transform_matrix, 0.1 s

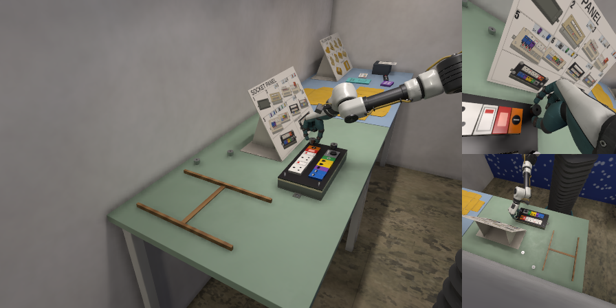R 317 -690 68, 0 0 -100, 53 -85 0, 14, tips 11 26 124, 23 67 126, 7 45 69, -10 42 62, -21 41 56. Base. Camera 667 354 599, -2 -87 -48, -100 5 -4
matrix: 0.848 0.530 0.000 0.317 0.530 -0.848 -0.001 -0.690 -0.001 0.001 -1.000 0.068; gripper: 0.014; thumb: 0.011 0.026 0.124; index: 0.023 0.067 0.126; middle: 0.007 0.045 0.069; ring: -0.010 0.042 0.062; little: -0.021 0.041 0.056
base: 0.000 0.000 0.000

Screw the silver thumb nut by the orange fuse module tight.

matrix: 0.848 0.530 0.000 0.316 0.530 -0.848 -0.001 -0.691 -0.001 0.001 -1.000 0.068; gripper: 0.005; thumb: 0.003 0.033 0.123; index: 0.030 0.060 0.125; ring: -0.010 0.042 0.061
